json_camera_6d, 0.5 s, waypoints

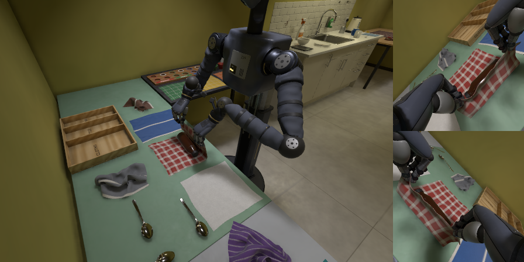R -80 -50 1082, 1 78 63, -68 47 -57, 0, tips 15 44 125, 23 53 126, 3 50 126, -13 47 122, -28 49 109. L 23 51 954, 2 78 63, 95 -21 23, 0, tips 14 -42 125, 21 -52 126, 4 -51 126, -13 -47 121, -28 -49 109. Base. Camera 732, 2 -79 -61
{"right": {"position": [-0.080, -0.050, 1.082], "rotation": [0.738, 0.414, -0.533, -0.675, 0.469, -0.570], "gripper": 0.000, "thumb": [0.015, 0.044, 0.125], "index": [0.023, 0.053, 0.126], "middle": [0.003, 0.050, 0.126], "ring": [-0.013, 0.047, 0.122], "little": [-0.028, 0.049, 0.109]}, "left": {"position": [0.023, 0.051, 0.954], "rotation": [-0.308, -0.592, 0.744, 0.951, -0.205, 0.230], "gripper": 0.000, "thumb": [0.014, -0.042, 0.125], "index": [0.021, -0.052, 0.126], "middle": [0.004, -0.051, 0.126], "ring": [-0.013, -0.047, 0.121], "little": [-0.028, -0.049, 0.109]}, "base": [0.000, 0.000, 0.000]}

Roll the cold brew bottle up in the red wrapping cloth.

{"right": {"position": [-0.122, -0.022, 1.070], "rotation": [0.729, 0.366, -0.579, -0.639, 0.667, -0.383], "gripper": 0.000, "thumb": [0.016, 0.056, 0.121], "index": [0.021, 0.042, 0.122], "middle": [0.004, 0.046, 0.124], "ring": [-0.013, 0.047, 0.122], "little": [-0.028, 0.049, 0.109]}, "left": {"position": [-0.019, 0.079, 0.943], "rotation": [-0.318, -0.648, 0.693, 0.914, -0.404, 0.042], "gripper": 0.000, "thumb": [0.017, -0.062, 0.117], "index": [0.020, -0.038, 0.121], "middle": [0.005, -0.046, 0.123], "ring": [-0.013, -0.047, 0.121], "little": [-0.028, -0.049, 0.109]}, "base": [0.000, 0.000, 0.000]}
